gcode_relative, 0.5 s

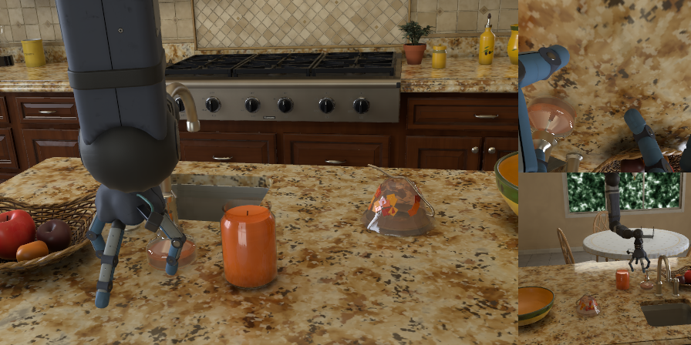R 265 149 1001, 8 5 -100, -2 100 5, 78, tips 0 -53 146, 114 0 129, 0 41 143, -114 0 129. Base. Camera -435 -234 1411, 91 24 -33, 24 -97 -5

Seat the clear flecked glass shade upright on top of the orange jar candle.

G91 G1 X0.0 Y0.0 Z0.0 A0.0 B0.0 C0.0 S41.6
M100 (thumb) 0.0 15.7 -11.5
M100 (middle) 0.0 -16.2 -6.4
